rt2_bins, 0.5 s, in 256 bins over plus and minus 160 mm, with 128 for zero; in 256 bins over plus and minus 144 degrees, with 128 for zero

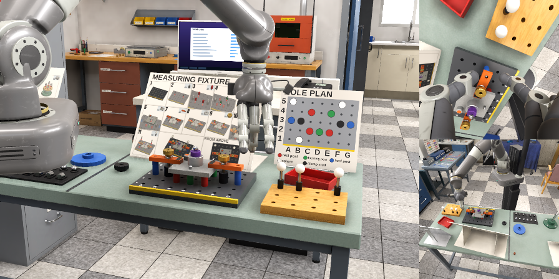R 587 242 122, -1 -2 -100, -20 -98 2, 36, tips 0 -31 176, 30 124 157, 0 29 178, -30 125 157. Base. Camera 237 -870 440, 20 94 -26, 98 -21 1

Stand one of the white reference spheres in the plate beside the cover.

0 181 100 86 129 128 121 194 128 128 128 128 128 128 128 128 128 128 128 128 128 128 128
